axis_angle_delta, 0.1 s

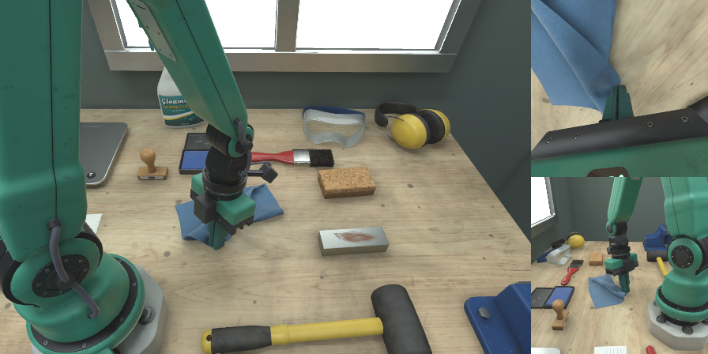R 209 -5 15, -21 1 -98, -5 -100 1, 2. Camera 13 -289 514, 53 47 -70, 68 -74 3

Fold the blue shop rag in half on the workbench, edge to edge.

position: 0.0 0.1 0.6; rotation: 0.22 0.93 -0.30 0.1; gripper: 0.4
